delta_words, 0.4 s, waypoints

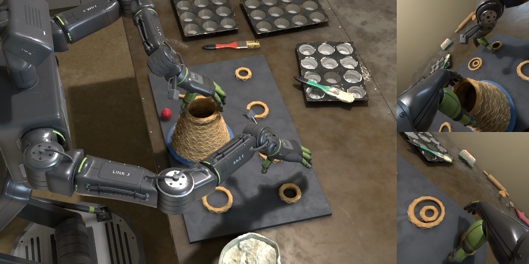R 253 1420 1041, 2 100 1, 94 -2 33, 96, tips 15 -16 121, 21 109 122, 4 110 124, -12 111 119, -27 105 102. L 12 1314 1165, 2 100 1, -99 2 -14, 96, tips 15 12 123, 21 -102 125, 4 -103 125, -12 -97 121, -28 -97 106. Base. Camera 2288, 0 77 63, 100 0 0

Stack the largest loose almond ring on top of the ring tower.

R up 1 away 1 tipaway 0t500500500i500500500m500499500r500500500l500501499 L away 2 tipaway 0 close 12t500492502i500505501m501502500r499502501l500500500 B499500500
